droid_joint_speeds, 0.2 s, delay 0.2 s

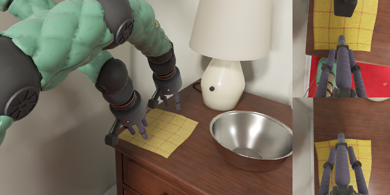R joints -9 53 16 57 -37 32 -6, 777 -67 947, 47 6 -88, 54 -81 23, 35. L joints -32 31 42 75 -69 37 122, 579 -87 947, 49 6 -87, 54 -81 25, 35. Torso joints 247. Camera 58 -523 1413, 69 55 -47, 63 -78 1

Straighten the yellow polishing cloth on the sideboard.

[0.05, 0.20, -0.03, -0.15, 0.00, -0.05, -0.01, 0.65, 0.05, 0.12, 0.09, -0.12, -0.15, -0.06, 0.11, 0.65, 0.000]
